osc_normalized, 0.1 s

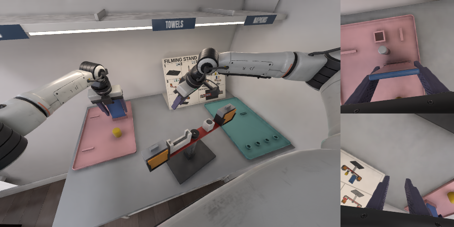R 522 -249 991, 38 17 -91, -38 92 1, 38. L 672 42 931, 24 -3 -97, -12 -99 0, 82. Base. Head -25 45. Camera 144 -34 1362, 64 -30 -71, -42 -91 0

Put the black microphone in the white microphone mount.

[0.000, 0.000, 0.000, 0.000, 0.000, 0.000, 0.40, 0.018, -0.003, -0.003, 0.000, 0.000, 0.000, -0.29, 0.000, 0.000, 0.000, 0.000, 0.000]
